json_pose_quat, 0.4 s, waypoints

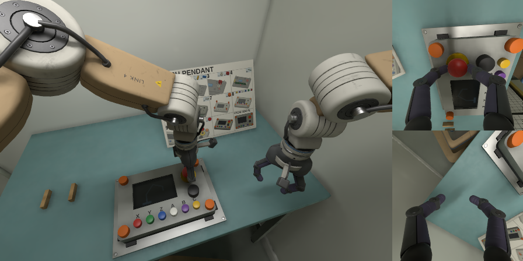R 333 -190 131, -2 0 -100, 50 87 -1, 48, tips 0 -33 146, 0 32 147. L 387 50 76, 0 0 -100, -94 -34 0, 32, tips 0 25 145, 0 -24 146. Base. Camera 100 4 568, 69 5 -72, 7 -100 0
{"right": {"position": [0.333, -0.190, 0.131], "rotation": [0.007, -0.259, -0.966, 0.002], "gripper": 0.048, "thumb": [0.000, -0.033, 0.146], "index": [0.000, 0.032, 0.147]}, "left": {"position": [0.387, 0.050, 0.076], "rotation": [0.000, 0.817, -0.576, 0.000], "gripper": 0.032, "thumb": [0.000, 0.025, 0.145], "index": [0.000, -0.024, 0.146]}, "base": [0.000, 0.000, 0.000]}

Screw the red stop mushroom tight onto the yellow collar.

{"left": {"position": [0.387, 0.050, 0.078], "rotation": [0.000, 0.849, -0.529, -0.001], "gripper": 0.040, "thumb": [0.000, 0.030, 0.146], "index": [0.000, -0.029, 0.147]}}
